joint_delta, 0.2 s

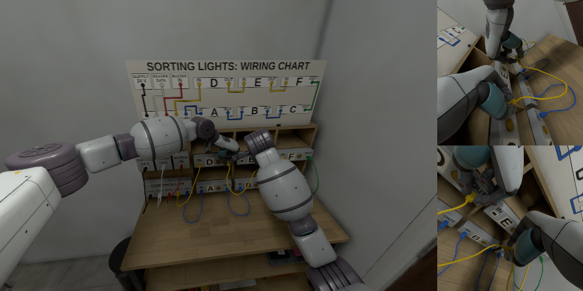R joints 52 14 -22 104 -7 -101 10, 776 -208 242, 8 -38 -92, 99 -4 11, 3, tips 21 41 153, 24 73 155, 9 56 80. L joints 97 27 -87 81 90 -46 -29, 824 -50 240, 27 0 -96, -24 97 -7, 1, tips 23 -42 153, 25 -71 154, 9 -56 79. Torso joints 540. Base. Head 0 29. Camera 152 0 695, 88 0 -48, 0 -100 0

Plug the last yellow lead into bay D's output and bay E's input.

R502499500496500502500497t501506499i501495498m500500501 L499499500495497503499499t503468487i504527487m500500500 B500500500
